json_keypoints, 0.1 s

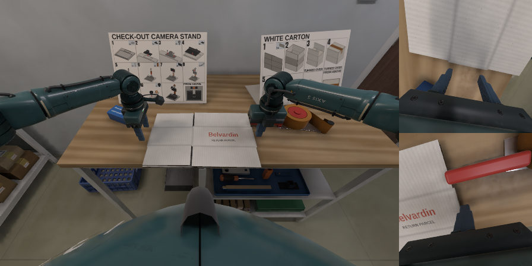R 531 -226 883, 0 0 -100, -2 -100 0, 0. L 540 216 884, -1 0 -100, -100 2 1, 60. Base. Head 0 48. Camera 108 0 1353, 67 0 -74, 0 -100 0
{"right": {"points": [531.0, -226.2, 1003.2, 531.6, -216.4, 883.1, 531.3, -236.4, 883.2]}, "left": {"points": [541.0, 215.3, 1003.6, 500.4, 216.6, 883.8, 580.3, 215.2, 883.4]}, "base": [0.0, 0.0, 0.000], "head": [0.002, 0.839]}

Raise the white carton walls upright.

{"right": {"points": [531.0, -225.0, 995.8, 531.6, -214.8, 875.7, 531.2, -235.8, 875.8]}, "left": {"points": [542.0, 212.3, 995.4, 501.4, 213.7, 875.6, 581.3, 212.2, 875.2]}}
